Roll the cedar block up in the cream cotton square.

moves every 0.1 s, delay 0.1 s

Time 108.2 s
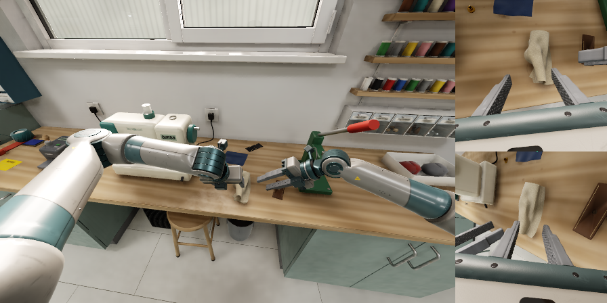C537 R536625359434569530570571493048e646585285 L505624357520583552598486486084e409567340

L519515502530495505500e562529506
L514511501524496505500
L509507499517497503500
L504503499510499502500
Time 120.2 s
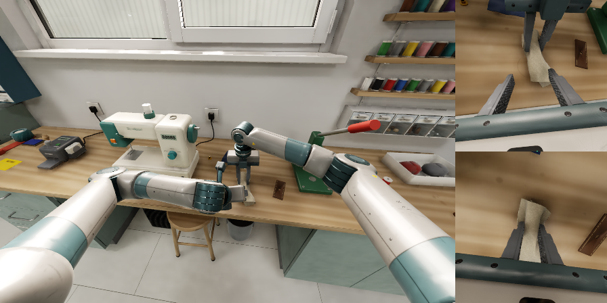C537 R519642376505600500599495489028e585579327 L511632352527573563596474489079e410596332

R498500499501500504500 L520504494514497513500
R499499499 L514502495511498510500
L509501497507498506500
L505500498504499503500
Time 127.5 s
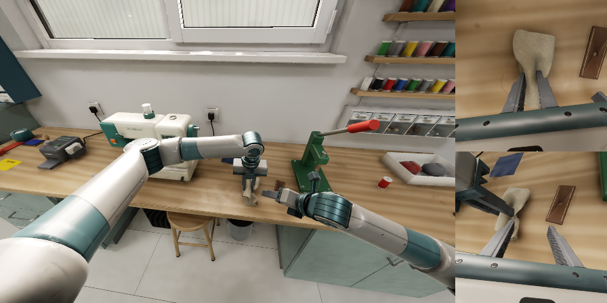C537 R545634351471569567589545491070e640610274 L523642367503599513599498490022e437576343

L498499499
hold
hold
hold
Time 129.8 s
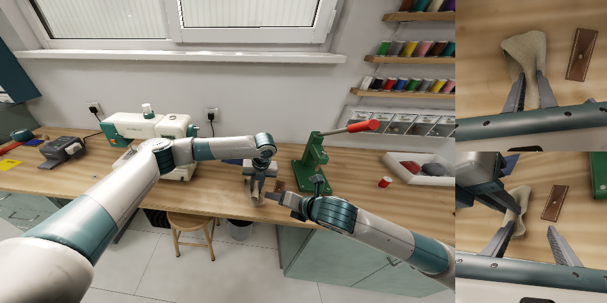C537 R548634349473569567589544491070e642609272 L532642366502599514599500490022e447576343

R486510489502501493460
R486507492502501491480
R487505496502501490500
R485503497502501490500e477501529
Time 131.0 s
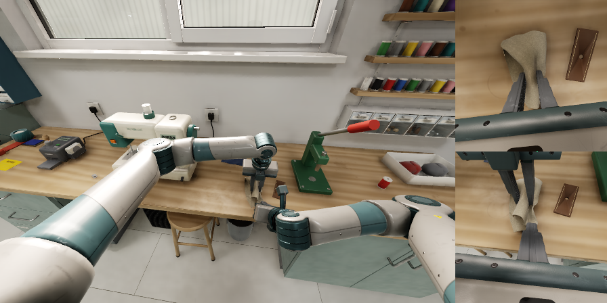C537 R536639345497568573598515490000e621594305 L532642366502599514599500490022e447576343

R477503504501500489500e454483534
R479505507502500491500e460480530
R486508510502500493500e471481522
R494510510502500496500e484484513
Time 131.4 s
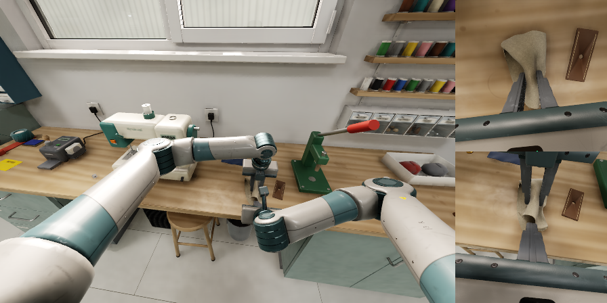C537 R529640346505567574599503490000e607589317 L532642366502599514599500490022e447576343

R499510509502500498500e493488507
R500507506502500500500e497488505
R500504504e498489504
Re499491503 L502499499
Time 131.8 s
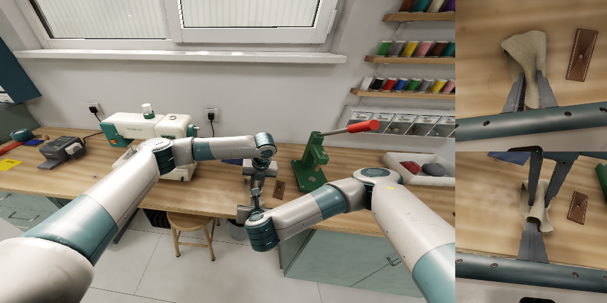C537 R527644350508564576599500490000e602585320 L532642366502599514599500490022e447576343

L506500498
R500502500 L511499498
L516499497
L518499497
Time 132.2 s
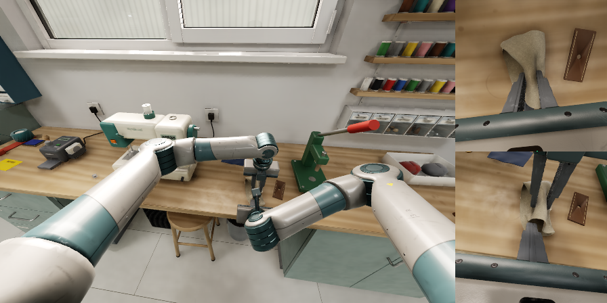C537 R527644351508564577599500490000e601582321 L534642366502599514599500490022e449576343

L518499497
L515499498
L511499498
L507499499
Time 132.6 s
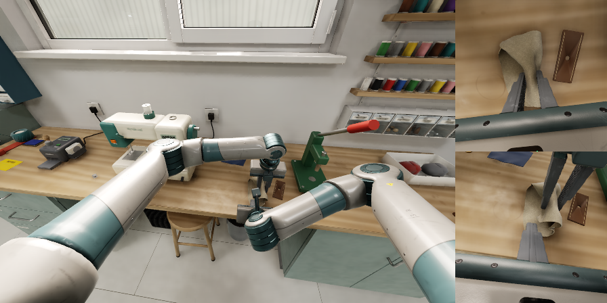C537 R527644351507564577599501490000e601582321 L540642366502599514599500490022e455576343

hold
hold
hold
hold
R500498495498500500500e500495501
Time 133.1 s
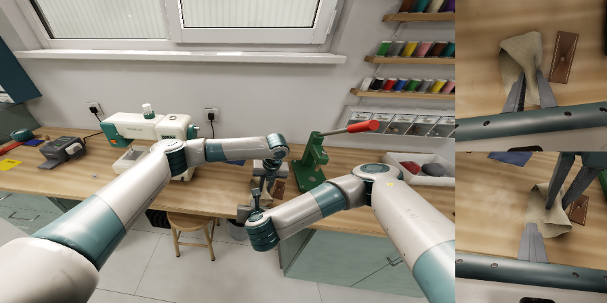C537 R527644351507564577599501490000e601582321 L542642365502599514599500490022e456576343

R502494491497500500500e501487503
R507490485496500503500e509479501 L497497499500500497500
R513487482496500507514e525478494 L496494499500500494500
R524488484495500515510e554476478 L494491499499500488500
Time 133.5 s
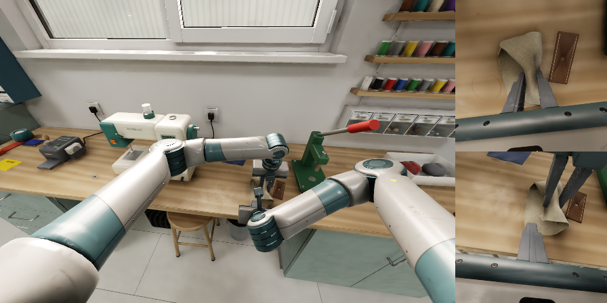C537 R530641347505567574599503490015e604577321 L541641365504599514599497490022e454577342

R533491488495499522520e581479456 L493488500498500483500e457507502
R538491495494498527500e596472439 L491487500497500478500e446513499
R536489501492497529500e597470424 L491485501497500475500e440519495
R532485507490495529518e588472416 L490485500496500472500e437530488
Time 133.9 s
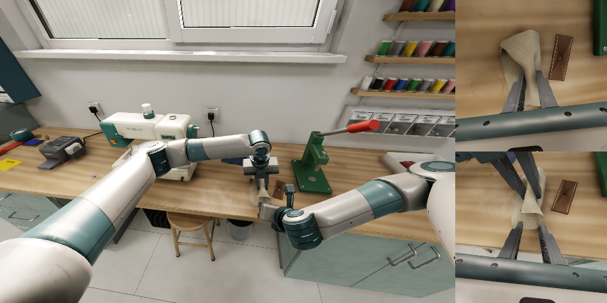C537 R540639344488570570596526490035e624571311 L539638365523597512597478490022e442579343

R528482513487492529500e575480414 L489487500496501469500e434536481
R524481517487490528503e556485424 L488489500496500468500
R517480518489491524500e534485448 L490492500497500470500
R510483516492492519500 L492494501498500474500
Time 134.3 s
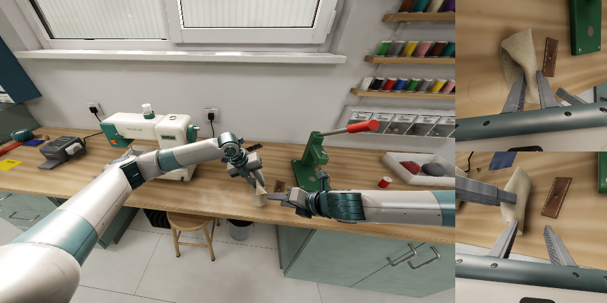C537 R550634349459572556583554491056e651563284 L535634366556583508583445491022e420589338

R504489511495495511500 L494496501499500482500
L496498500499500490500
R500498501
hold
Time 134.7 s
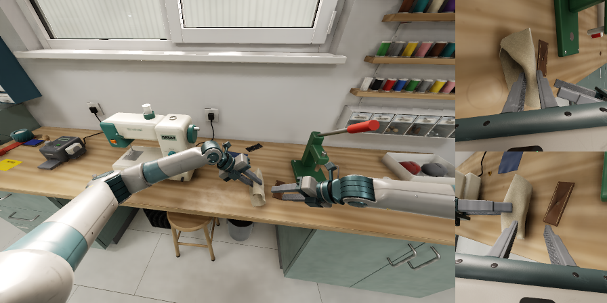C537 R552631352447569550576564492056e656558276 L534633366571570507570429492022e408599330

hold
hold
L498499499500500501500
L496493500501500504500
L494485500501500508500
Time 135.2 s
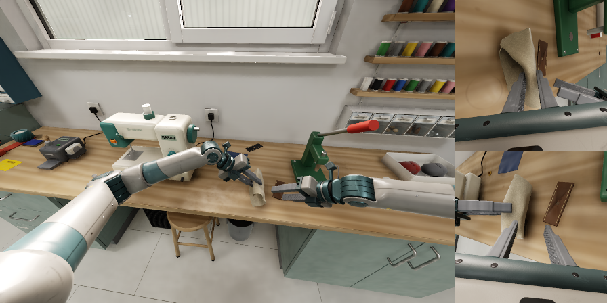C537 R552631352447569550576564492056e656558276 L534633366571570507570429493022e408599330

L487473500502500515500
L479466501502500521500
L467463502503500527500
L457467503503500530500
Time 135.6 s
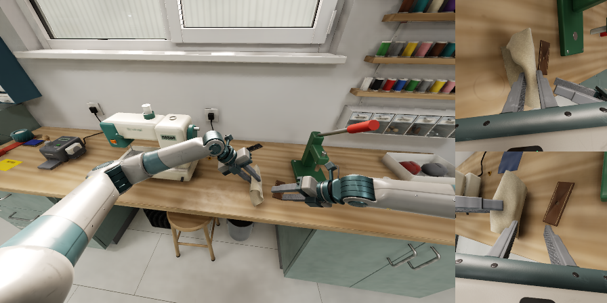C537 R552631352447569549576564492056e656558276 L530626366560579508580440491022e410589335

L446473504503500531500
L439480505503500530500
L435486506503500528500e498458505
L434492506502500526500
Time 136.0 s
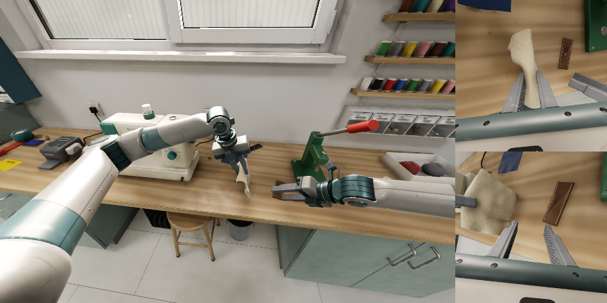C537 R552631352447569550576564492056e656558276 L514617368530595511595471490022e413570340

L437496506502500520500
L443498505501500514500
L453500504501500508500
L464500503
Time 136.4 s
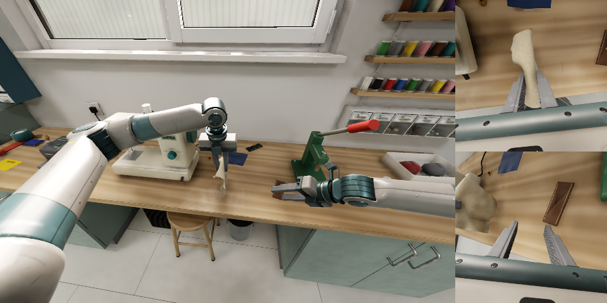C537 R552631352447569549576564492056e656558276 L493614370505599514599496489022e408561340

L478500501
hold
L497499499
hold
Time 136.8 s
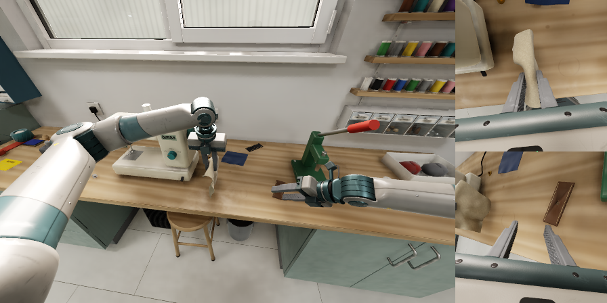C537 R552631352447569550576564492056e656558276 L484615371502599514599500490022e402561337

hold
hold
hold
hold
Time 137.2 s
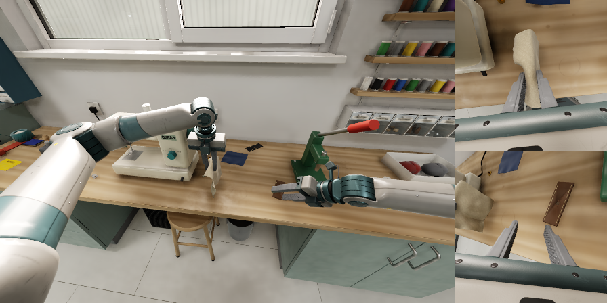C537 R552631352447569550576564492056e656558276 L483615371502599514599500489022e402561337

hold
hold
hold
hold
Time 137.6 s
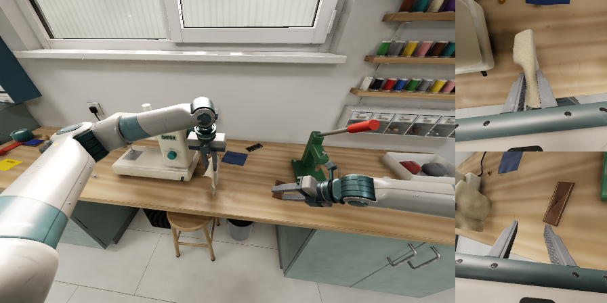C537 R552631352447569550576564492056e656558276 L483615371502599514599500489022e402561337

hold
hold
hold
hold
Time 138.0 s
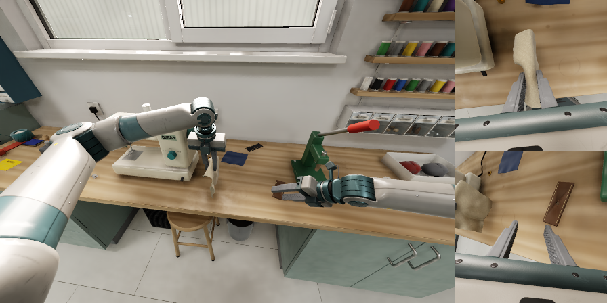C537 R552631352447569549576564492056e656558276 L483615371502599514599500489022e402561337

hold
hold
L493497500
L487496501
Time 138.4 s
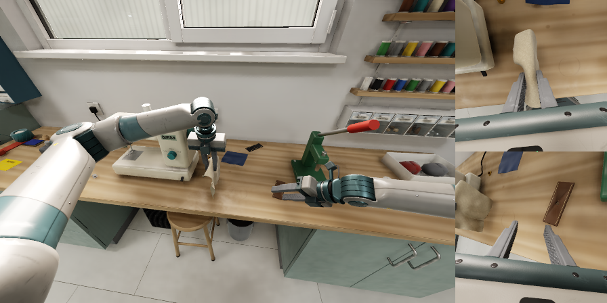C537 R552631352447569550576564492056e656558276 L483615371502599514599500489022e402561337

L485499501
L490505500
L500515499
L510524498
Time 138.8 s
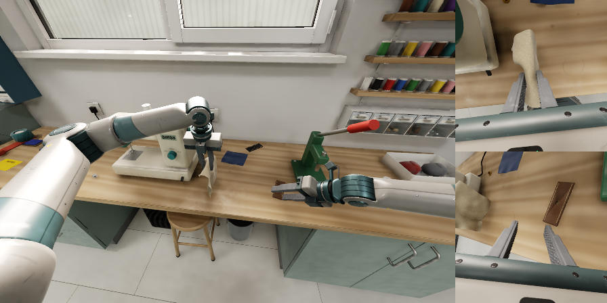C537 R552631352447569550576564492056e656558276 L480615371502599514599500489022e399561336

L520532497e518516506
L527536496
L531537496
L533537495
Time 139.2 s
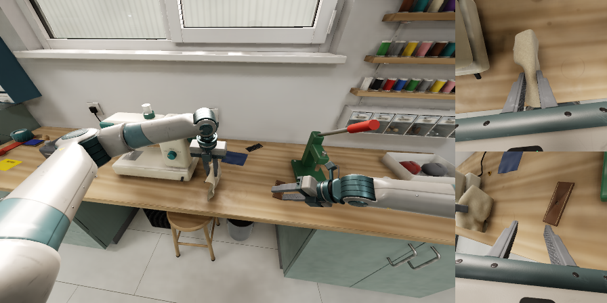C537 R552631352447569550576564492056e656558276 L485625371501599514599500490022e403566337

L533533496
L531529496
L527522497
L522516497
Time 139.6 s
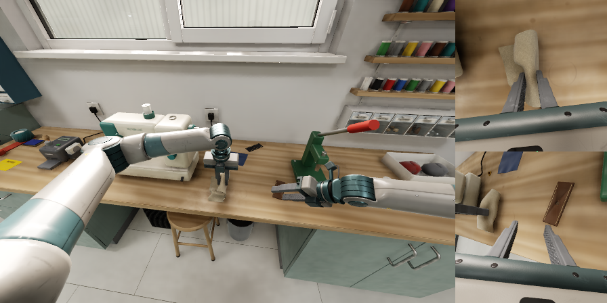C537 R552631352447569550576564492056e656558276 L496637370501599514599500490022e413573340

L516510497
L509506498
L504503498
hold
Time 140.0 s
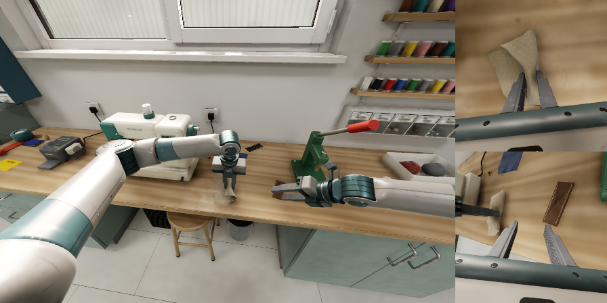C537 R552631352447569550576564492056e656558276 L503642369501599514599500490022e419577341

hold
hold
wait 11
Re500508499
Re502514496
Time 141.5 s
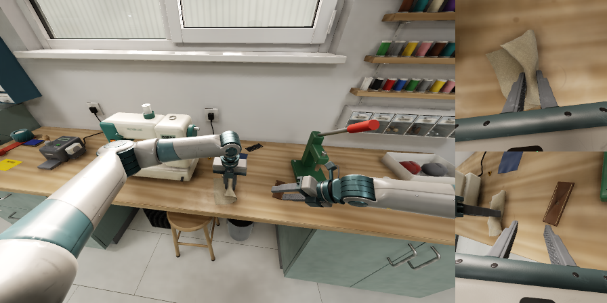C537 R552631352447569550576564492056e656558276 L503642369502599514599500489022e419577341

Re502522494
Re502525493
Re501526493
Re500527493
